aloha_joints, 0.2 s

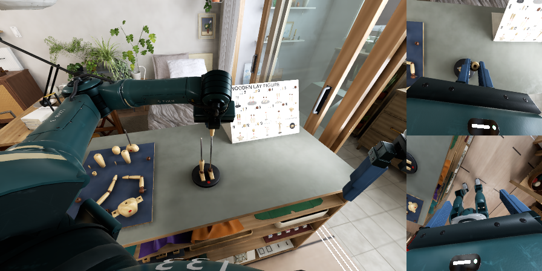R joints 95 37 -60 121 -68 115 -90, 326 -133 363, 0 0 -100, 0 -100 0, 110. L joints 89 50 -82 119 -123 101 94, 494 246 271, 50 29 -81, 51 -86 1, 19. Torso joints 490. Base. Head 31 38. Camera 103 45 570, 67 41 -62, 52 -86 0
[1.551, 0.880, -1.427, 2.077, -2.143, 1.757, 1.645, 0.17, 1.657, 0.646, -1.056, 2.108, -1.194, 2.008, -1.576, 1.00, 0.490, 0.000, 0.000, 0.000, 0.545, 0.671]

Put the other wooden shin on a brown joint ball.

[1.541, 0.881, -1.432, 2.080, -2.155, 1.750, 1.649, 0.12, 1.657, 0.646, -1.056, 2.108, -1.194, 2.008, -1.576, 1.00, 0.490, 0.000, 0.000, 0.000, 0.544, 0.671]
